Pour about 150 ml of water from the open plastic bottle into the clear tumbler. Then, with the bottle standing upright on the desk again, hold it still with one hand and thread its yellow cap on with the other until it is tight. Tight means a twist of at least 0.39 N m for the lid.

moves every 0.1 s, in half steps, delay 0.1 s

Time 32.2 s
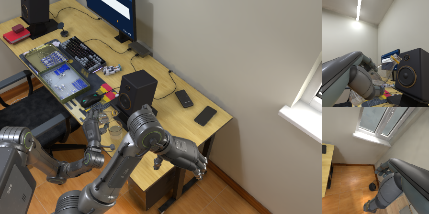C549 R520706366489599502599511512101t518496648i525615649m505615649r485617645l466617626e448707326 L438807491526538589548575454050t521480648i525412649m505412650r486411644l468417630e377868443

R510620553521474523500 L585450446492532469500
R508624554523474525500 L585460444490532470500
R506624552526476526500 L582468443488530470500
R503624551528480528500 L580474444486530471500
R500624548530482529500 L578480442484532471500
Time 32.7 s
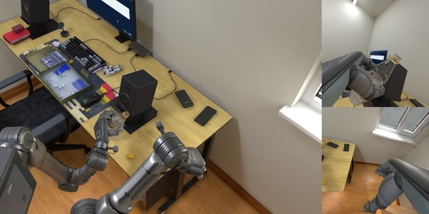C549 R522733379469594512590525535102t518495648i525615649m505616649r485617645l466617626e455723327 L458797480553536576550559437050t521480648i525412649m505412650r486411644l468417630e394865431

R498622546535484530500 L578486442484532471500
R495620543537488530500 L577492440483532474500
R494616541536492528500 L577500440481532476500
R494614539538494527500 L575504441482534478500
R495610536538498527500 L573514441482536478500
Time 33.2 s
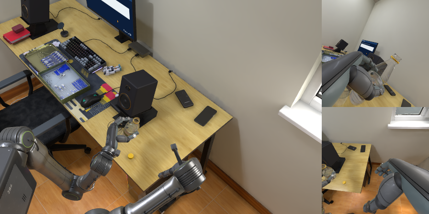C549 R522759391447580528578533553102t518495648i525615649m505616649r485617645l466617626e459741326 L477795466576531557544540419050t521480648i525412649m505412650r486411644l468417630e402862419

R495610535540500527500 L571522442480536480500
R497612534542504524500 L566536445481538484500
R497614534541506522500 L561546449482540486500
R499620533542510520500 L552560455484540488500
R500622537541512516500 L546570461483540490500
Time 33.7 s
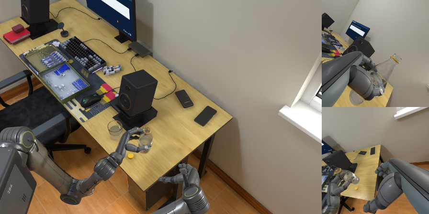C549 R521783400434557549572530563102t518495648i525615649m505616649r485617645l466617626e461761325 L494801453592525530524522406050t521479648i525412649m505412650r486411644l468417630e400862415

R498628540541516508500 L535580468483540492500
R499626542537518500500 L528582474482540494500t501459488i499524494m500514496r500504500l500502500
R493626543533520493500 L520580480482532496500
R493616545529520486500 L511570487487524497500
R488598540522518482500 L504556491491514498500r500505499
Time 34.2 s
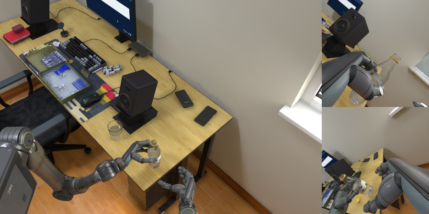C549 R522810411437536569577515562102t518495648i525615649m505616649r485617645l466617626e457785325 L503817444598521499497508400050t521479648i525412649m505412650r485411645l467417630e387867422

R490572534516514481500 L499542496
R491540519 L498524499
L498510499
R494502500499502498500
R495498497499502498500
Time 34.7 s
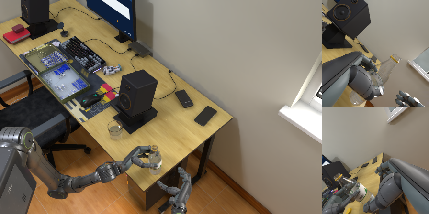C549 R522825418447534578582500557102t518495648i525615649m505616649r485617645l466617626e452799328 L504826443598520492491504400050t521479648i524412649m504412650r485411645l467417630e381869424

hold
hold
L498496499503500503500
L498496499506500507500
L498496499506500507500
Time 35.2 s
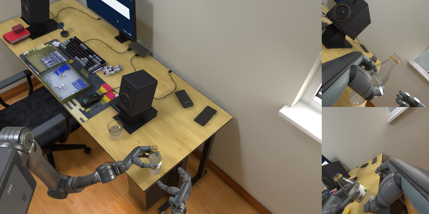C549 R522825418447534578583500556102t518495648i525615649m505616649r485617645l466617626e452800327 L504826443598521493491505400050t521479648i524412649m504412650r485411645l467417630e381869424

L498498499504500507500
hold
hold
hold
Lt501469492i500518496m501510497r500504499l500501500
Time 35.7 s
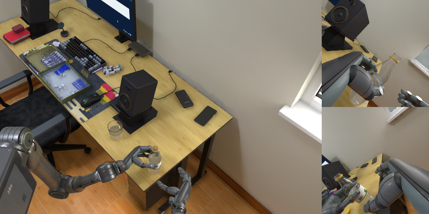C549 R522825418447534578583500556102t518495648i525615649m505616649r485617645l466617626e452800327 L504827443597525493491507401050t521479648i524412649m504412650r485411645l467418630e382868425

Lt500489498i500506499m500504499r500501500
Lt500501500i500499500m500499500r500499500l500499500
hold
Lt500499500i500499500m500499500r500499500l500498500
Lt500499500r500499500
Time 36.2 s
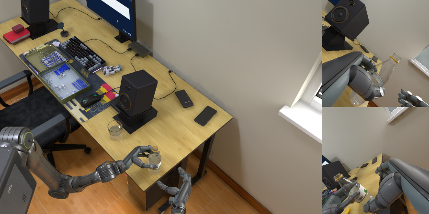C549 R522825418447534578583500556102t518495648i525615649m505616649r485617645l466617626e452800327 L504827443597525493491507401055t521483648i524410649m504410650r485410645l467417630e382868425

Lt500501500i500498500m500497500r500497500l500497500
Lt499504500i500494500m500493500r500493500l500492500
L499498498t497506500i500489500m500490499r500491500l500486500
Lt497508500i500489500m500490499r500490500l501483500
Lt498509500i500490500m500491499r500490500l501487500
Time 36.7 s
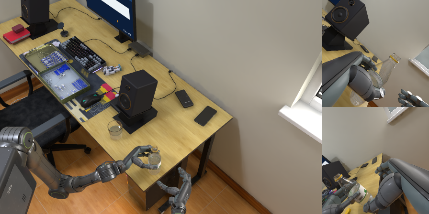C549 R522825418447534578583500556102t518495648i525615649m505616649r485617645l466617626e452800327 L504827443597525493491507401066t520487648i525403649m504403650r485403645l467408630e382868425

Lt499509500i500491500m500491500r500489500l501490498
Lt499508500i500492500m500492500r500491500l500492498
Ll499493497
Lt500503500
hold
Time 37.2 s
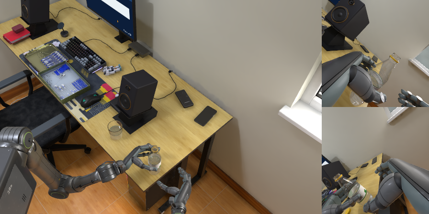C549 R522825418447534578583500556102t518495648i525615649m505616649r485617645l466617626e452800327 L504827443597525493491507401092t518499648i525389649m504390649r485388645l468391629e382868425

hold
hold
L471490499
L445484502
L421478505502500501500
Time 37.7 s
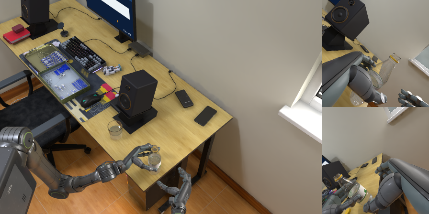C549 R522825418447534578583500556102t518495648i525615649m505616649r485617645l466617626e452800327 L503827443597525493491507401094t518500648i525388649m504389649r485388645l468391629e381868425

L418478509504498509500
L435484513511496526500
R495496497 L459492517518494543500
L477498521527500555500
L486500524533510555500
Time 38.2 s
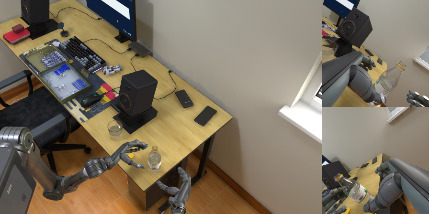C549 R522825418447534578583500556102t518495648i525615649m505616649r485617645l466617626e452800327 L488824446593537497492511401094t518500648i525388649m504389649r485388645l468391629e376869424

L493496529538522550500
L499494533542530543500
L505492536544538534500
L509492535545544527500
L511496532543550522500
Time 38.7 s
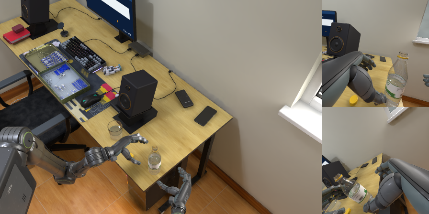C549 R522825418447534578583500556102t518495648i525615649m505616649r485617645l466617626e452800328 L486825453574567500470533411094t518500648i525388649m504389649r485388645l468391629e387865446

L510500528540552518500
L504506524536556517500
L498510517529558517500
L489516511522560519500
L479520508516560523500
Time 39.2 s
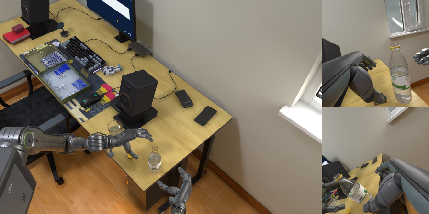C549 R522825418447534578583500556102t518495648i525615649m505616649r485617645l466617626e452800327 L488827459562579496434549443094t518500648i525388649m504389649r485388645l468391629e380851483

L469522506509558527500
L460522504504556530500
L454516506500554533500
L451510509502552537500
L454504512508550537500
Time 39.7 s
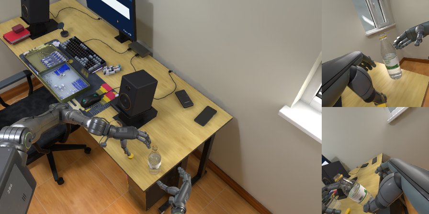C549 R522825418447534578583500556102t518495648i525615649m505616649r485617645l466617626e452800327 L481833460539590481408536482094t518500648i525388649m504389649r485388645l468391629e370823514

L462500514516548537500
L473498509525548533500
L485500504534548526500
L489502499534544518500
L493504496528536513500
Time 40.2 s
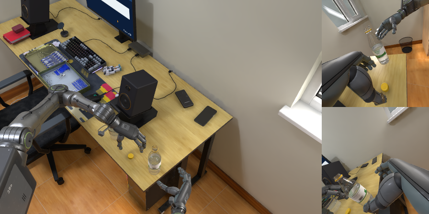C549 R522825418447534578583500556102t518495648i525615649m505616649r485617645l466617626e452800327 L472834463507599487403510520094t518500648i525388649m504389649r485388645l468391629e374804523

L495500495519524507500
L497498497
hold
L498498499
hold
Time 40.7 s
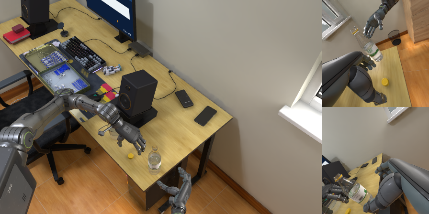C549 R522825418447534578583500556102t518495648i525615649m505616649r485617645l466617626e452800327 L471835463500600500407500538094t518500648i525388649m504389649r485388645l468391629e381807520

hold
Li501499500m501499500
Lt500503500i501496500m501497500r500510500l500499500
Lt500508500i502494500m502493500r501536489l502523503
Lt500511499i502494500m502489500r503562457l507556486
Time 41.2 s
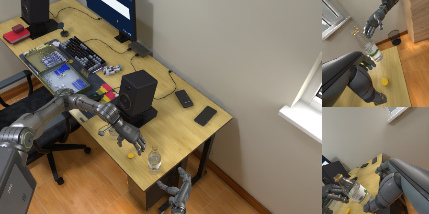C549 R522825418447534578583500556102t518495648i525615649m505616649r485617645l466617626e451800327 L471835463500600500407500538096t518501648i525387649m505388649r485390645l468391629e381807520

Lt500509499i502492499m502490500r503551439l508562455
Li502494499m501493500r502525453l504536442
hold
Lr500500497l500498487
Rt500502500i500499500l500501499 Li500501500r500499494l500498495
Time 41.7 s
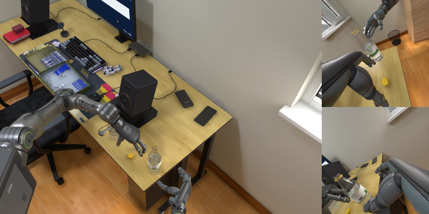C549 R522825418447534578583500556102t518495648i525615649m505616649r485617645l466617626e452800327 L471835463500600500407501538114t518513647i528376648m507375649r488453584l475455576e381807520

R486496508500498500500t500505500i500495500m500496500r500496500l501499501 L498508499t500496501i500507501m500504500
R474496526500496500500t500507500i500494500m500495500r500495500l501496502 L499522496t500493501i500510501m500507500
R460496544500494500500t500506500i500494500m500495500r500495500l501494503 L497540497t500490501i500511500m500510500
R453496556500494500500t500505500i500496500m500495500r500495500l500495502 L497552497t500490500i500510500m500511500
R448496561500492500500t500502500i500499500m500499500r500495500l500498501 L497554497t500490500i500510500m500511500
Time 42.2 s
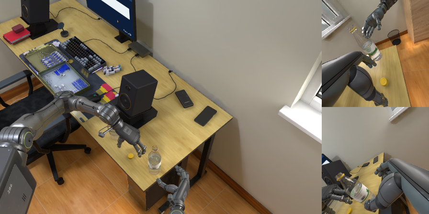C549 R519825422446534577582500557090t518502648i525609649m505611649r485612645l467613627e451801330 L471839463500600500407501538103t518506648i528387649m507382649r488452579l474453571e380811519

R447494564500492500500t500508501i500496501m500498500r500497500l500498501 L499546498t500490500i500510500m500511500
R445494564502492499500t500501500i500499500m500497500 L499530498t500489500i500511500m500511500
R444496562500492500500m500497500 L498514499t500489500i500511500m500511500
R447496558500492500500 Lt500489500i500505500m500511500
R455494549500492500500 Lt500490500i500505500m500505500
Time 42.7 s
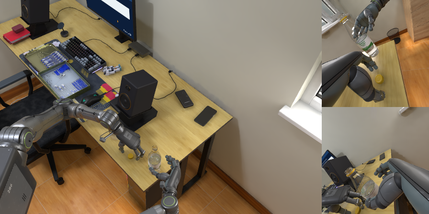C549 R508825436441534574578500562082t518506648i525606649m505607649r485608645l467609629e446801338 L471848463500600500407500538070t518489648i528404649m507400649r488452579l474453571e377820514

R467494533 Lt500497500i500503500m500505500
R481496515 Lt500498500m500503500
Lt500498500i500502500l501500500
Lt500488498i499506499m500506498r500500497l501500498
Lt500499500i500501500m500501500r501500500l501500500
